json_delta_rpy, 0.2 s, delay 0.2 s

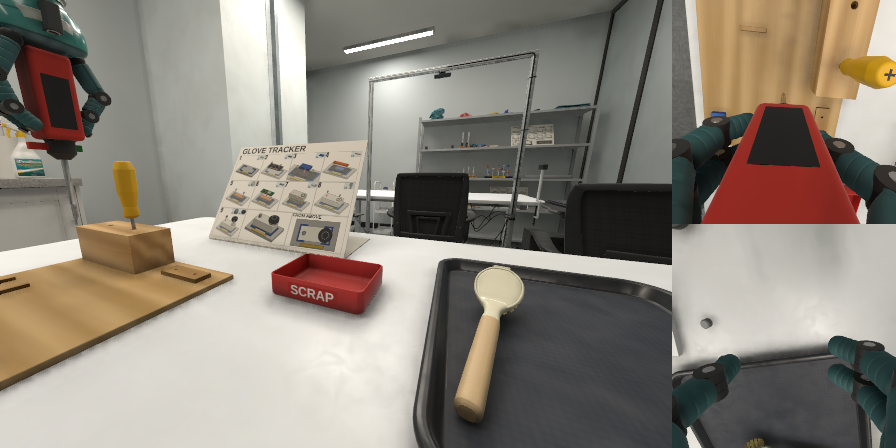R 426 -278 925, 16 3 -99, -99 1 -16, 65, tips 0 -41 146, 12 41 147, -12 41 147. L 248 567 1002, 0 1 -100, 98 20 0, 35, tips 0 25 145, 12 -27 146, -12 -27 147. Base. Head 34 12. Camera 168 53 932, 81 55 -20, 57 -83 0

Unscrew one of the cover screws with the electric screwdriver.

{"left": {"position": {"x": 9.8, "y": -29.9, "z": 0.7}, "rotation": {"roll": 0.4, "pitch": 0.0, "yaw": 1.7}, "grip": 0.16}}
